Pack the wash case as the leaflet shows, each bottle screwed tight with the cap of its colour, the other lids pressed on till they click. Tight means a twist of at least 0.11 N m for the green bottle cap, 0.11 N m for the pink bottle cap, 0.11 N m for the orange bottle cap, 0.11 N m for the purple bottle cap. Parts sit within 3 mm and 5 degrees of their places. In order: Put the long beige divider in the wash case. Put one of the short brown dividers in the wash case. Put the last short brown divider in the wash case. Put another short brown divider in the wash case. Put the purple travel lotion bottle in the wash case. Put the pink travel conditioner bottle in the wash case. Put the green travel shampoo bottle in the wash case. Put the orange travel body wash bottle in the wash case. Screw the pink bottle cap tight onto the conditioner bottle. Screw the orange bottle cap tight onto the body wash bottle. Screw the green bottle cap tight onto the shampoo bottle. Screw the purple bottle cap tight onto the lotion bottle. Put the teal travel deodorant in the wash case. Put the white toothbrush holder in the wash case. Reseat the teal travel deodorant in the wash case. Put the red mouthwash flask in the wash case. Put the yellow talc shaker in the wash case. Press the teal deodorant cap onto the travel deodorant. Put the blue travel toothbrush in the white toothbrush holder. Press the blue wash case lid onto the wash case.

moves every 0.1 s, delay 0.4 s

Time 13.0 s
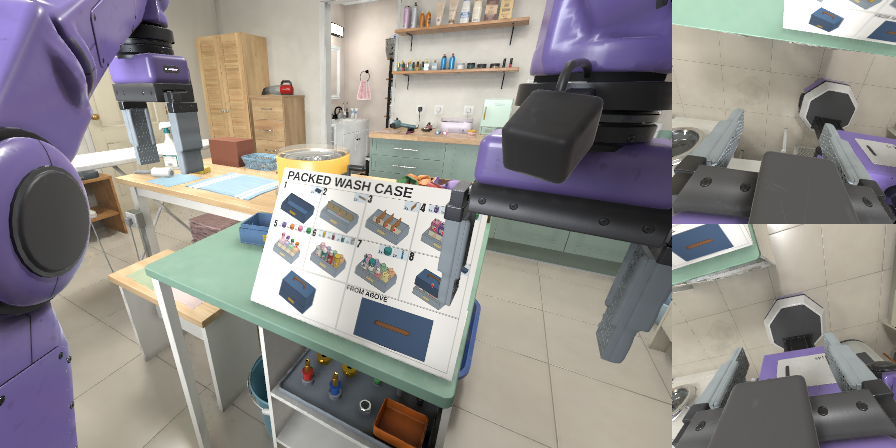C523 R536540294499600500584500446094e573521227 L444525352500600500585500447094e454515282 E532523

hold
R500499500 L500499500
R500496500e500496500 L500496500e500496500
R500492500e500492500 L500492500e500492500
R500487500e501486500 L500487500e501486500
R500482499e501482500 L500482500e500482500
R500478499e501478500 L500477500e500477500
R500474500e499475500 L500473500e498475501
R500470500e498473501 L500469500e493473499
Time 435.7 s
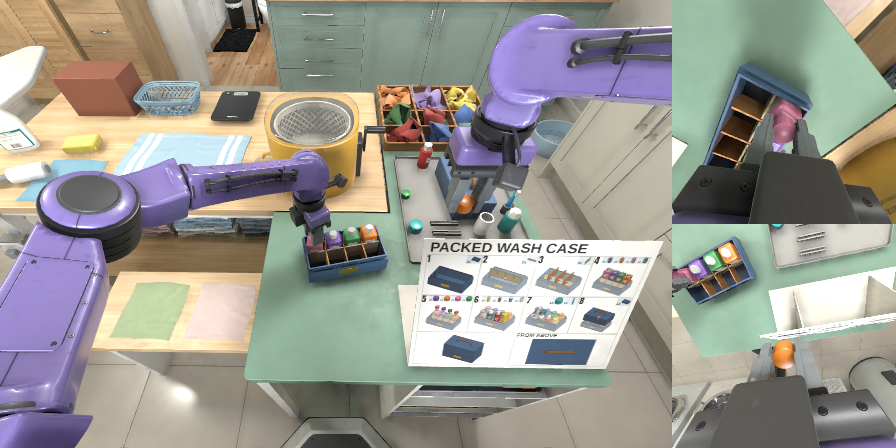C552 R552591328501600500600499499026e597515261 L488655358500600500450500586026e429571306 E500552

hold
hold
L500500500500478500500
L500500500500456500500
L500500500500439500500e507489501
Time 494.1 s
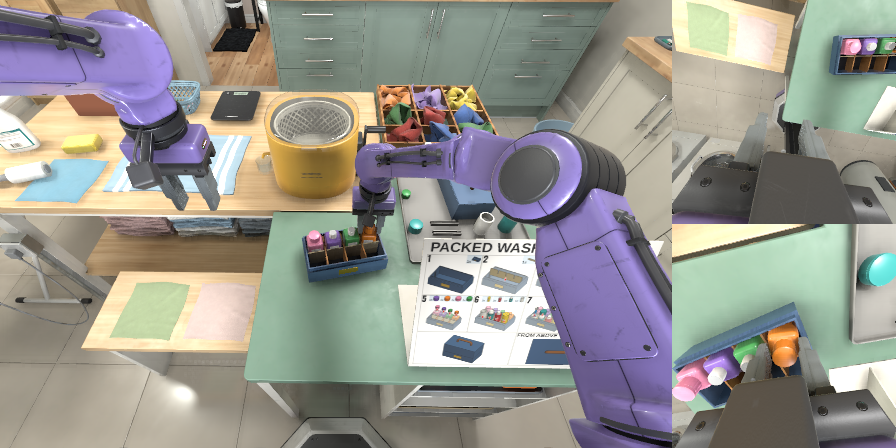C552 R524656365501600500600499507035e558555304 L447591329500600501600500500041e425505254 E500552

R500500500500474500500
hold
hold
hold
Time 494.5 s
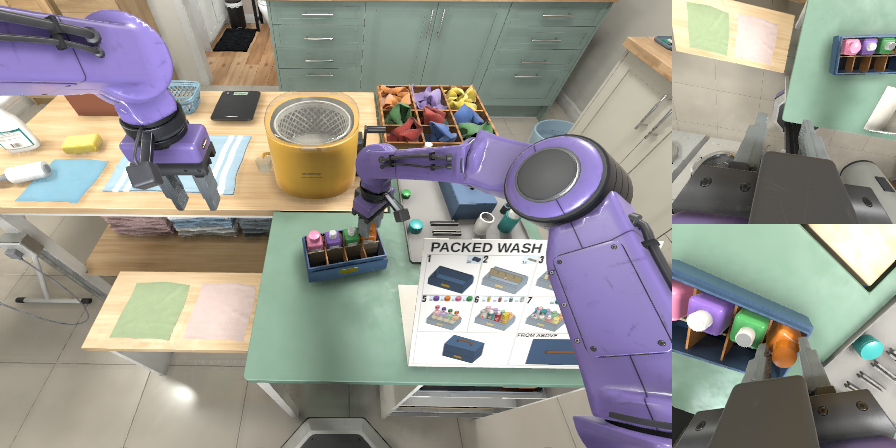C552 R524656365501600500562500578035e563558305 L447591329500600501600500500041e425505254 E500552

R500500500500500500496
hold
R500500500500500500496
R500499500500500500496
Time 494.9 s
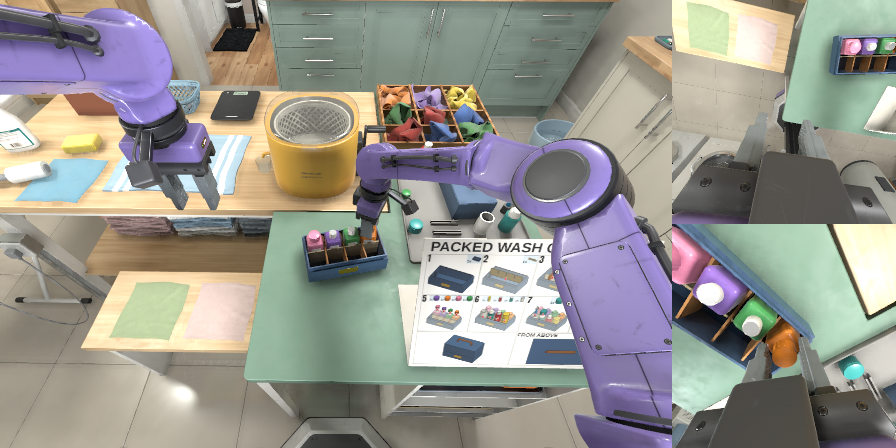C552 R524656365500600500543500590035e565559305 L447591329500600501600500500041e425505254 E500552

hold
R500499500500500500496
R500500499500500500496
hold
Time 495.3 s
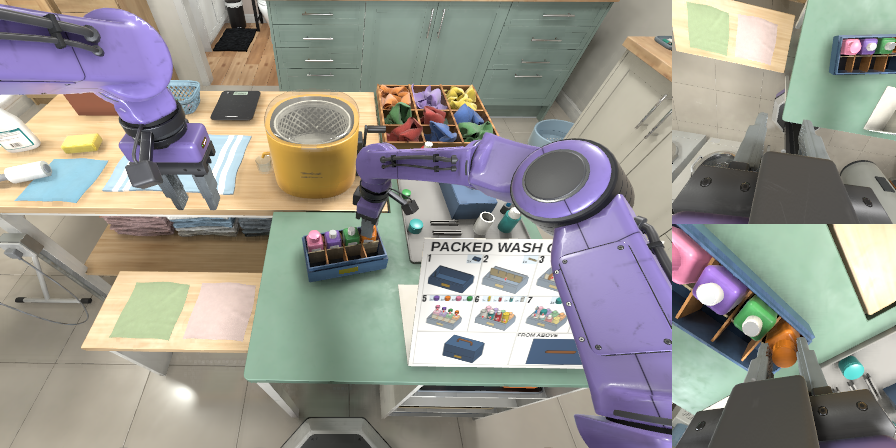C552 R524656365500600500543500590031e565559305 L447591329500600501600500500041e425505254 E500552

R500500500500500500496
R500500500500500500505
hold
hold
R500500500500503500500
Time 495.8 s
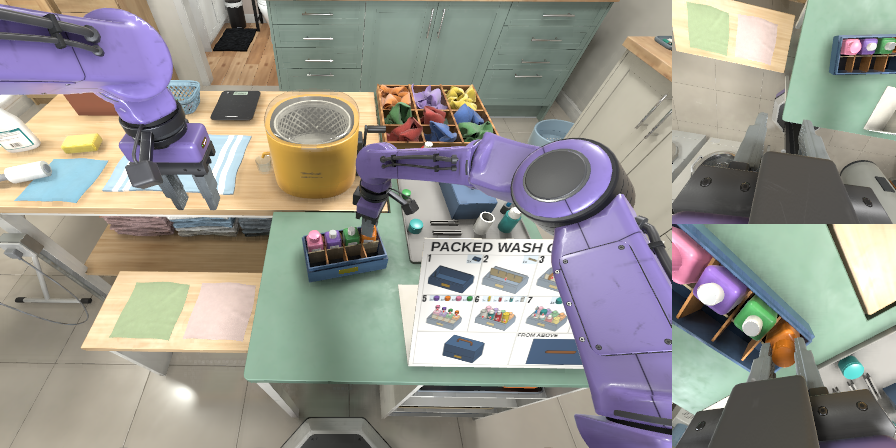C552 R524656365501600500543500590026e565559305 L447591329500600501600500500041e425505254 E500552

R500501499500509500500
R500502499500514500500
R500502499500516500500
R500502500500517500500
R500502500500517500500
R500502500500518500500
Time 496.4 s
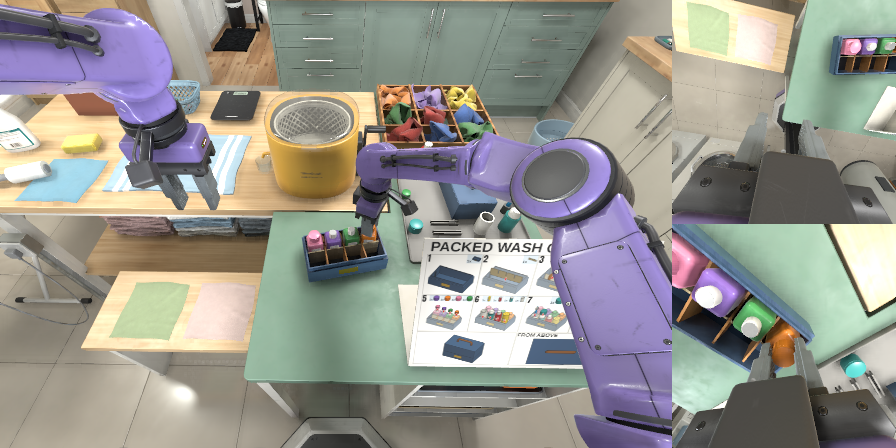C552 R524656365501600500548500588026e565559305 L447591329500600501600500500041e425505254 E500552

R500502500500518500500
R500502500500518500500
R500502500500518500500
R500502500500517500500
